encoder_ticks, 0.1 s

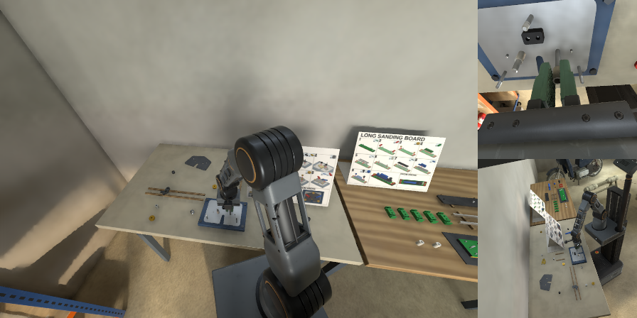R joints -14 25 126 0 29 31, 409 84 950, 0 0 -100, -29 -96 1, 11. Torso joints 582. Base. Camera 20 145 1615, 71 -19 -68, -26 -97 0
1892,2331,3482,2043,2381,2398,11,582,0,0,2048

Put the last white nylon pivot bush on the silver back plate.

1892,2342,3479,2043,2373,2397,0,582,0,0,2048
